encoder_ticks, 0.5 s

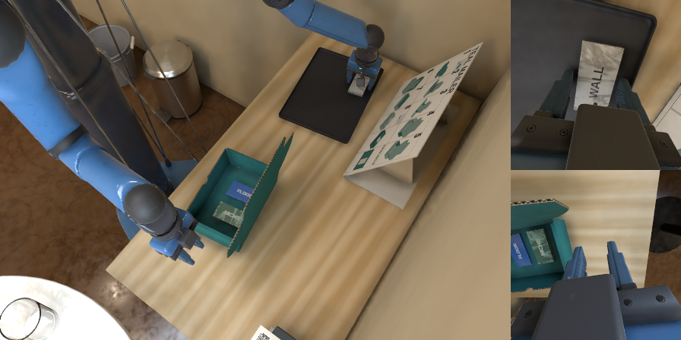R joints 15 -15 128 4 -98 -13, 379 -280 996, 26 0 -97, -1 -100 0, 32. L joints 28 40 21 -9 -57 66, 539 493 821, 0 15 -99, 100 -1 0, 62. Torso joints 819. Base. Camera 667 -453 1912, -24 41 -88, 90 44 -4
2218,1877,3501,2090,931,1897,32,2365,2501,2289,1941,1396,2804,62,819,0,0,2048

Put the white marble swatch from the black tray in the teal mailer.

2218,1877,3501,2090,931,1897,32,2365,2495,2300,1942,1391,2803,57,819,0,0,2048
